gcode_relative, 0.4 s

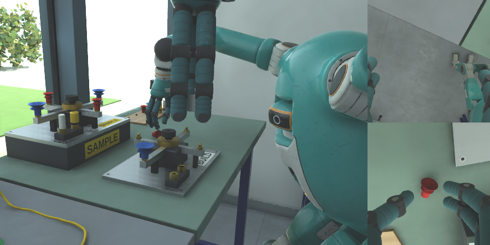R 497 -165 879, 8 -9 -99, 49 87 -4, 38, tips 0 -28 146, 12 27 147, -12 27 147. L 392 465 1088, 0 0 -100, 0 -100 0, 126, tips 0 75 145, 12 -74 147, -12 -74 147. Base. Camera 390 826 1150, 3 -96 -26, -100 -4 3

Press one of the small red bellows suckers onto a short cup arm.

T1 G91 G1 X0.7 Y-3.0 Z-26.6 A0.0 B0.0 C0.0 S36.2
